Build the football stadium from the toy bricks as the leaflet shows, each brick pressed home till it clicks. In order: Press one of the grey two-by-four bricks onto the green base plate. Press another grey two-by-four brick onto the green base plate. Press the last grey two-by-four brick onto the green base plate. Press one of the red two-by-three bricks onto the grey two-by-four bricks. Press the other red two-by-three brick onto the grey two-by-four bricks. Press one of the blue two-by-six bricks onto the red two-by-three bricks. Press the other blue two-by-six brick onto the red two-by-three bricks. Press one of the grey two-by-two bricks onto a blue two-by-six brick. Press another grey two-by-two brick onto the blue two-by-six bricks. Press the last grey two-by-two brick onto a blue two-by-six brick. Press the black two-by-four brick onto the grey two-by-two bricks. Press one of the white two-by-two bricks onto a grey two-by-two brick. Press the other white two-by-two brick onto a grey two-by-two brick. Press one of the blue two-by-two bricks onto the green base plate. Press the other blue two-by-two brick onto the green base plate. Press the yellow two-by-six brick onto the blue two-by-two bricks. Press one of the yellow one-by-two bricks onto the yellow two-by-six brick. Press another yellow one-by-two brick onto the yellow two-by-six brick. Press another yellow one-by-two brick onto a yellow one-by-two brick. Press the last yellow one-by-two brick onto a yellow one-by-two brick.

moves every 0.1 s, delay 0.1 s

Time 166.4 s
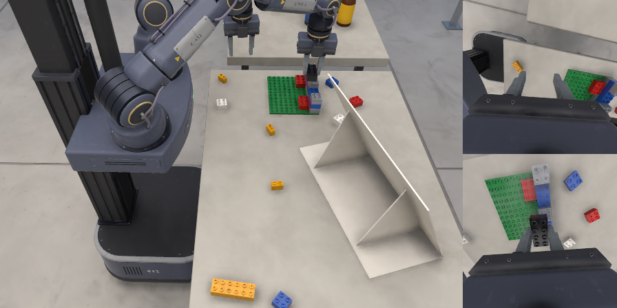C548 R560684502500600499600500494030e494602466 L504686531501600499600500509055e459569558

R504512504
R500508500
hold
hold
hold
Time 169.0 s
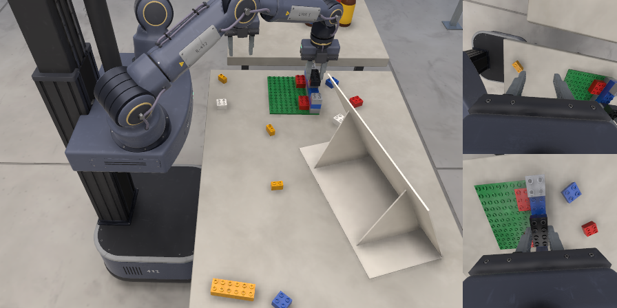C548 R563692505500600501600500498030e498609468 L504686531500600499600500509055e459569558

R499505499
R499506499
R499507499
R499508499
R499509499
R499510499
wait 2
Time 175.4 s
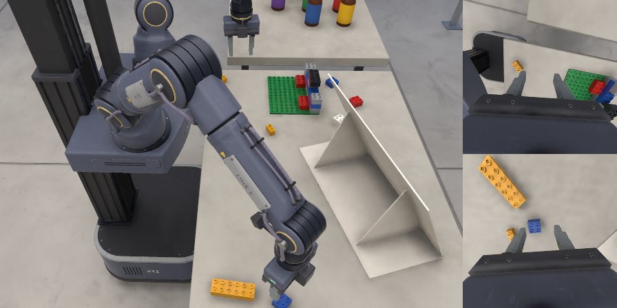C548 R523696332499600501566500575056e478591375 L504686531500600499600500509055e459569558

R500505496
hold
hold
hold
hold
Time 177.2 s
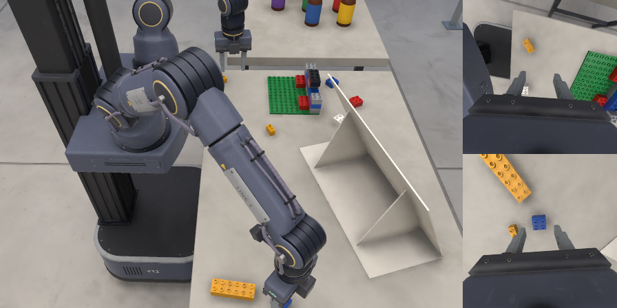C548 R523698329500600500565500576056e478593373 L496690512500600500600500510055e467570553

L482509457
L484509462
L486510468
L491511479
L495511489
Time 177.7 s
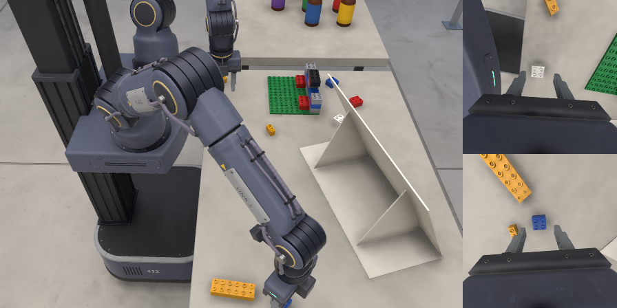C548 R523699328500600500565500576056e478593373 L489695494500600500600500510055e480572538

L498507497
hold
hold
hold
L500503501
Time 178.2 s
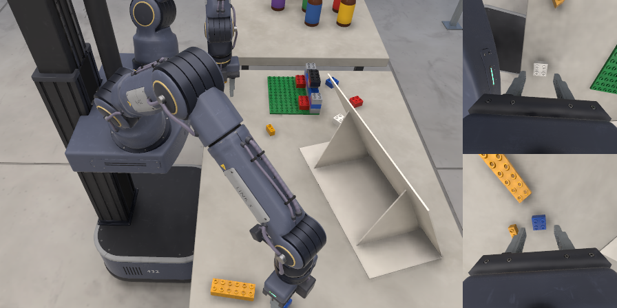C548 R523698329500600500565500576056e478593373 L488698491500600500600500510055e484574534

L500508501
L500512502
L500514502500500500495
L500516502
L500516502500500500492
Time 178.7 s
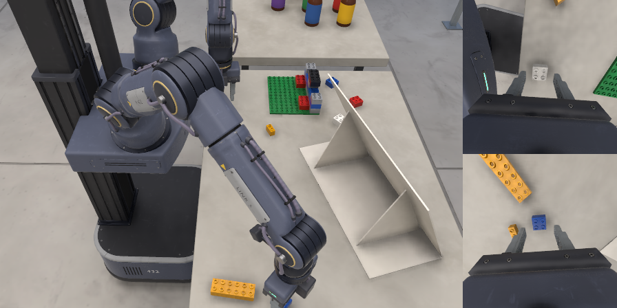C548 R523699328500600500565500576056e478593373 L488704491500600500600500510055e487576530

L499512501
L499508501
hold
hold
hold
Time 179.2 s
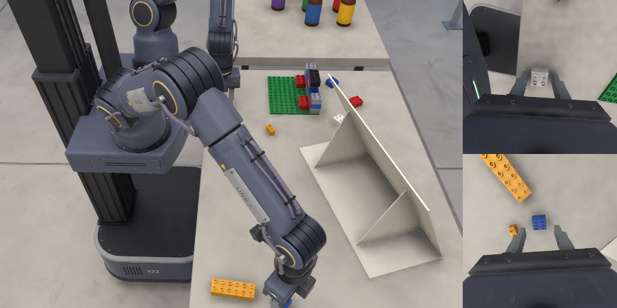C548 R523699328500600500565500576056e478593373 L488708491500600500600500510047e491579525

L499499500500500500460
L499500500500500500460
L499500501500500500460
hold
hold
L499499501500500500467
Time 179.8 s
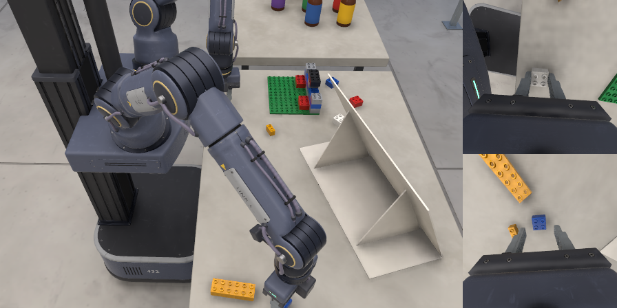C548 R523699328500600500565500576056e478593373 L488708491500600500600500510031e491579525

hold
hold
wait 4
L500490500
L500478500500501499500
R499498501 L500466502
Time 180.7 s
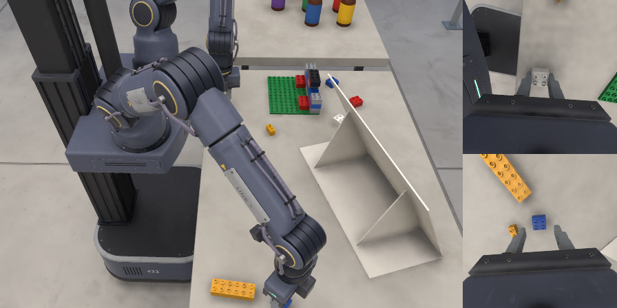C548 R523699328500600500565500576056e478593373 L488707491500600500600500510030e490578526

L503460504500501500500
L515467511500501501500
L528477518500502501500
L536487523
L539492525500501500500
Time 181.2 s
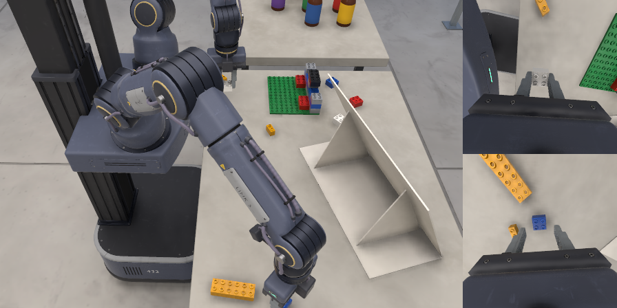C548 R523698328500600500565500576056e478593373 L492692494500600500600500508030e478572543

L538494526500501499500
L539493526500502499500
L539493526
L538494525500502500500
L539494526
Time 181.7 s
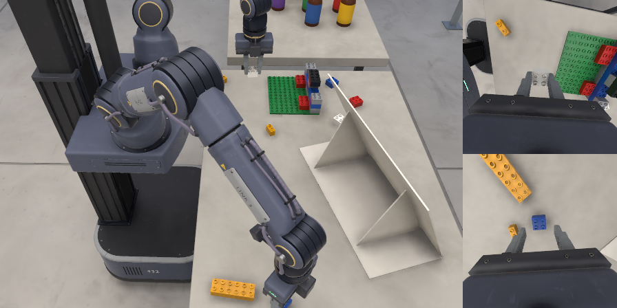C548 R523698329500600500565500576056e478593373 L515687508500600500600500505030e478575552

L539494525500502499500
L539495523
L540495521501501499500
L542495518501502500500
L544496515
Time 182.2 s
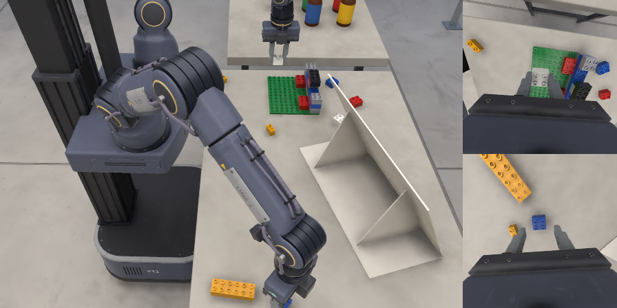C548 R523698329500600500565500576056e478593373 L536684520500600500600500502030e483580556

L544498510500501499500e525522501
L543500506500501499500
L539504504500502499500
L532508503
L518512502
